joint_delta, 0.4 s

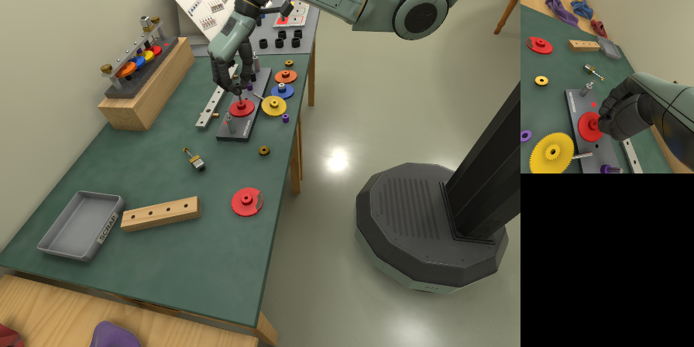R joints 1 24 90 26 -85 -41, 689 88 917, 3 0 -100, 72 69 2, 7, tips 20 43 148, 31 69 150, 8 69 149, -14 51 69. Torso joints 680. Base. Camera 450 665 1310, 24 -58 -78, -97 -20 -15

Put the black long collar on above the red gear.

R500503493500503498493t501504499i500498499m500498499r500500501 B500500500
